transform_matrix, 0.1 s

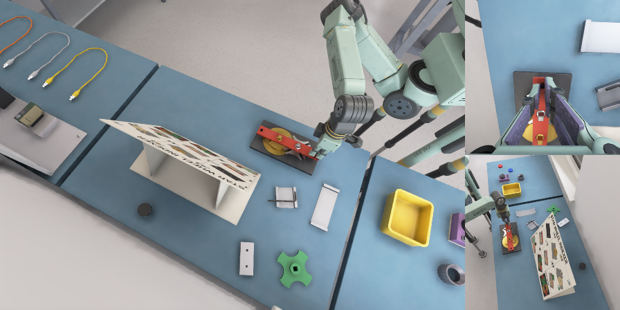R 527 173 62, 0 0 -100, 40 92 0, 8. Base. Camera 823 507 776, -1 -40 -92, -100 -2 2
matrix: -0.917 0.400 -0.001 0.527 0.400 0.917 0.000 0.173 0.001 0.000 -1.000 0.062; gripper: 0.008
base: 0.000 0.000 0.000

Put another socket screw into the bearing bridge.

matrix: -0.833 0.553 -0.001 0.527 0.553 0.833 0.000 0.172 0.001 0.000 -1.000 0.061; gripper: 0.006
